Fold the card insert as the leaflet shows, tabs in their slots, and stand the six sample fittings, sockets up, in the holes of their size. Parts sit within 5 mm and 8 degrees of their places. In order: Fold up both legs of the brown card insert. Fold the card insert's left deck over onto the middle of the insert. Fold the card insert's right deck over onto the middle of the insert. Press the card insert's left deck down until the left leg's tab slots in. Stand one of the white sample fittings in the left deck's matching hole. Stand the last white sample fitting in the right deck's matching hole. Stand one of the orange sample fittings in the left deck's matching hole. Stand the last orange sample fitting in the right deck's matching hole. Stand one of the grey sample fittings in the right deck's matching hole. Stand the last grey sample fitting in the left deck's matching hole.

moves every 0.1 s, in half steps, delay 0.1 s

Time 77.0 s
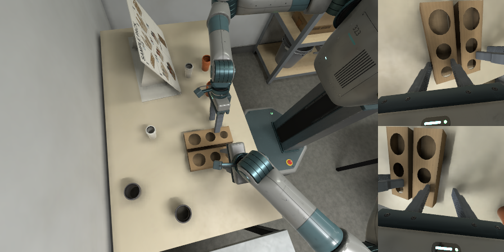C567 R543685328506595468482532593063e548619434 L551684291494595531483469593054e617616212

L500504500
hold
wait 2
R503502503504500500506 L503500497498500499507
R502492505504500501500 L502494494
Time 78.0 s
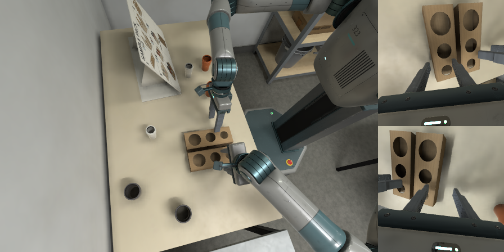C567 R541680328502596471481529594069e547616433 L551680289495596528482471594061e617614212

R397460482511504522500 L513430415482500497500
R383466479512504524500 L515432398483500495500
R378470477510504523500 L516436392482500497500
R377470478512504524500 L516438392482500497500e537458478
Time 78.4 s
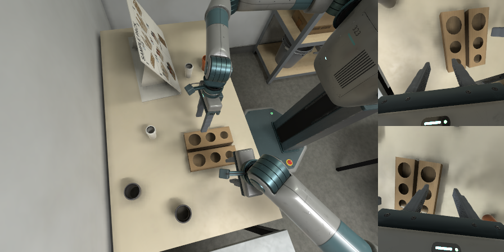C567 R521673324488597478480519596069e545606423 L553667272497598517482482597061e622606208

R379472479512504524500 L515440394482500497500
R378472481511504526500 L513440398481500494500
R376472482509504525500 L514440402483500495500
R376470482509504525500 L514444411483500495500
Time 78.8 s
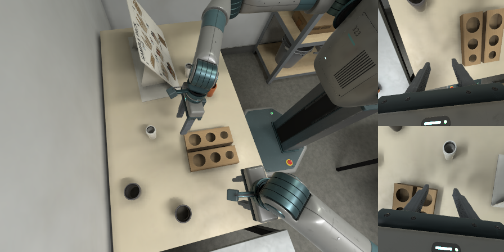C567 R503669321477596484480511597069e545602414 L555658256498600509482491598061e627601205

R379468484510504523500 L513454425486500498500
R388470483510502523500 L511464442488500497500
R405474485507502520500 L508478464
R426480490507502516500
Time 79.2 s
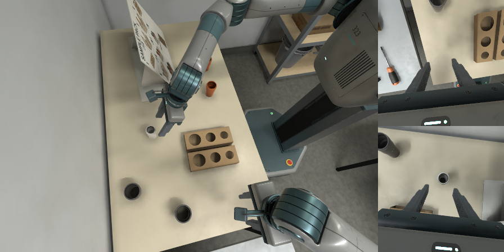C567 R481664317464593491481502598069e548598398 L557651243500600501482499598061e631597204

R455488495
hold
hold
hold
